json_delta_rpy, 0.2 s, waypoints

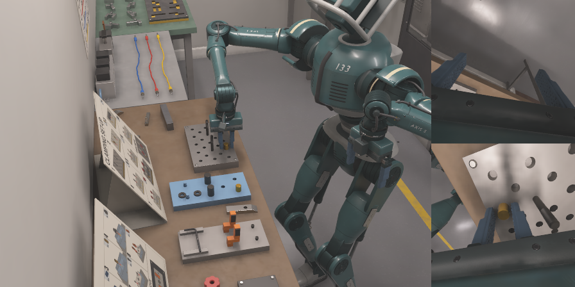R 406 -174 44, -1 0 -100, 92 -39 0, 27. L 269 351 226, 0 0 -100, 0 100 0, 110. Base. Camera 1127 1121 1108, -38 -72 -58, -87 48 -3

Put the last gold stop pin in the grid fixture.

{"right": {"position": {"x": 0.3, "y": -0.8, "z": 32.3}, "rotation": {"roll": 0.1, "pitch": -0.2, "yaw": 0.0}}}
